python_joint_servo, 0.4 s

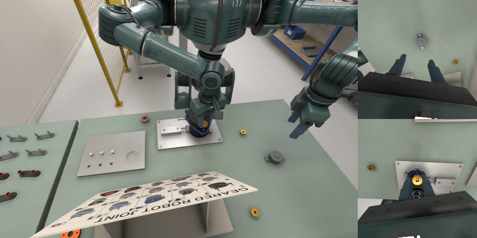R joints 101 19 -112 99 -82 71 51, 432 -41 128, 0 0 -100, 43 -90 0, 25. L joints 105 45 -109 95 -80 82 -60, 490 234 187, -1 1 -100, 95 -30 -1, 58. Torso joints 458. Base. Camera 825 -118 605, -65 -3 -76, -4 100 -1
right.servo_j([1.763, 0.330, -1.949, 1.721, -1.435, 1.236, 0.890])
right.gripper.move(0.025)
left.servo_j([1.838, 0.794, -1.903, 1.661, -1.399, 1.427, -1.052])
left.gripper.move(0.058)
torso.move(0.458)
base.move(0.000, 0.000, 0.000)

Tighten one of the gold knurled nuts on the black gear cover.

right.servo_j([1.777, 0.329, -1.967, 1.726, -1.427, 1.217, 1.480])
right.gripper.move(0.015)
